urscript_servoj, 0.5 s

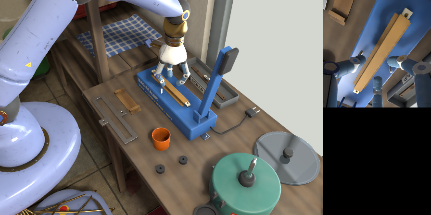R joints 8 40 11 87 -8 57 6, 568 -1 901, -6 0 -100, 100 -1 -6, 43, tips 0 -31 147, 24 15 146, -24 15 146. Torso joints 519. Base. Camera 112 -604 1562, 39 56 -73, 82 -57 0
servoj([0.1373, 0.6950, 0.1948, 1.5267, -0.1414, 0.9929, 0.1084])
rq_move(179)
set_thumb([0.000, -0.031, 0.147])
set_index([0.024, 0.015, 0.146])
set_middle([-0.024, 0.015, 0.146])
set_torso([0.519])
set_base([0.000, 0.000, 0.0000])

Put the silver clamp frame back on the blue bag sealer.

servoj([0.1452, 0.4081, 0.2214, 1.9498, -0.1126, 0.8339, 0.1187])
rq_move(58)
set_thumb([0.000, -0.065, 0.147])
set_index([0.057, 0.033, 0.147])
set_middle([-0.056, 0.033, 0.147])
set_base([0.000, 0.000, -0.0004])
